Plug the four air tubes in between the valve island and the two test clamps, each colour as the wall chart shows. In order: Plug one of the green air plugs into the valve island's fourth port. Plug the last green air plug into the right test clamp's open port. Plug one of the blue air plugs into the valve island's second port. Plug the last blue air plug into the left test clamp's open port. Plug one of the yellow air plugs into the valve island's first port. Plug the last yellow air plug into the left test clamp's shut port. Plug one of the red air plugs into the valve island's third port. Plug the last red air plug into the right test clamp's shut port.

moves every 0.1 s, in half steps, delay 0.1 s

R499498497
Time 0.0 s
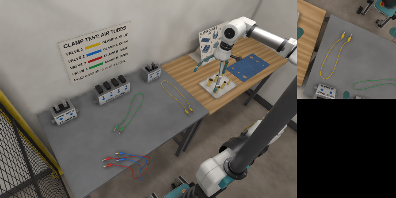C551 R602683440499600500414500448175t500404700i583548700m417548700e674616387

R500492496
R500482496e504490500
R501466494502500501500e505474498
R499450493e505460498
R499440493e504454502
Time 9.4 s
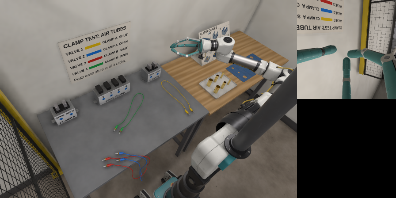C551 R544658467400506495502454411018t500471699i507504699m493504699e692662423

R386528469508512532500e430636531
R380538460507512526500e418632528
R372548455506514516500e405628524
R364560452507514507500e394618524
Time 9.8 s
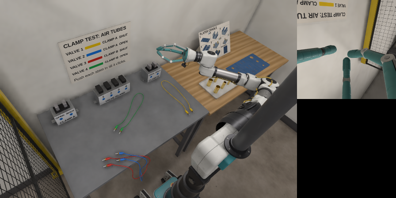C551 R524662463401487501505459409018t500471699i507504699m493504699e680686429

R355572449509514497500e380606523
R347588446510512485500e373592520
R339602436515508474500e363574521
R334616421520502463500e355554521
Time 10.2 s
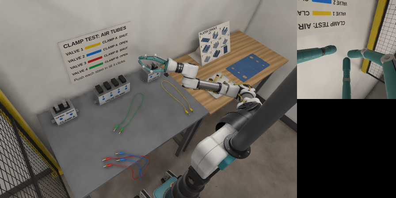C551 R499676455401489507497463407018t500471699i507505699m493504699e659706433

R335628402526492453500e350534522
R344634387531482444500e349514523
R361636376539474440500e353494524
R386632374545466438500e360476524
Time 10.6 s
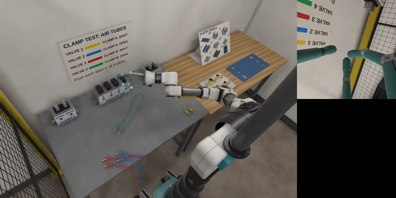C551 R471700439401515502495479402018t500471699i507505699m493504699e633715436

R411624380548458438500e370460523
R436616396546454440500e380448523
R458606413545450441500e389436521
R480594432543448445500e400430518
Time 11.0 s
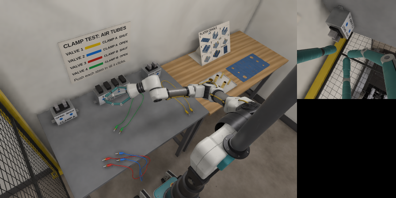C551 R456725418414549488516505401018t500471699i507505699m493505699e609711439

R495578449538448448500e411426516
R510564463535448454500e420426513
R517550473531450456500
R525538480526450460500
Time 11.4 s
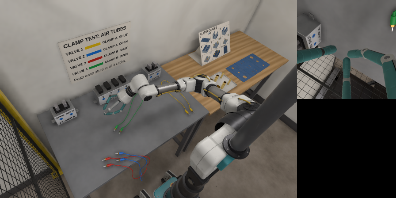C551 R457741410438575480549517414018t500471699i507505699m493505699e593699442

R529526485520452463500
R531516489517456466500e445434500
R530506491512458470500e451434499
R530500494510462473500e461440498
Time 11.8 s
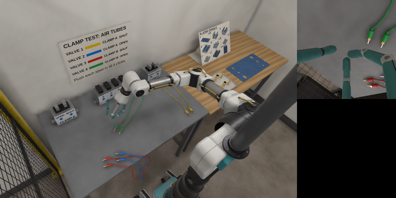C551 R464746408462589476574514434018t500471699i507505699m493505699e582688443

R529494492508466477500e464448496
R526492493506470480500e470456495
R523488494504474483500e474462495
R519490496502478487500e479468496
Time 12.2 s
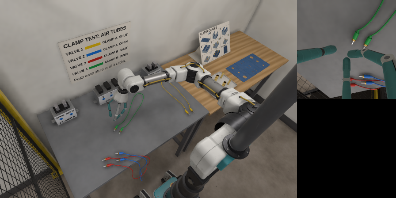C551 R470746407479594474587506451018t500471699i507505699m493505699e576678442

R515490495502482489500e486476496
R510492495503488492500e486480496
R508494495501492496500
hold
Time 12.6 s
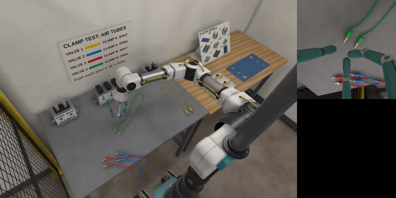C551 R473745406487595473592501460018t500471699i507505699m493505699e573673442

hold
hold
hold
R499502497501500498500
R499510494501498498500
